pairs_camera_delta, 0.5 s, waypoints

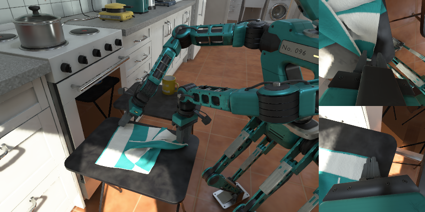R -169 78 921, -59 73 34, -16 -52 84, 2. L 97 130 823, -2 85 53, 78 -32 54, 30. Camera 1160, 1 -85 -53

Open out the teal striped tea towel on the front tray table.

R: position x=+0 y=+1 z=+2 rotation rx=+0.2 ry=+0.1 rz=-0.1 grip=-2 | L: position x=-2 y=+16 z=+8 rotation rx=+0.0 ry=+0.1 rz=-0.1
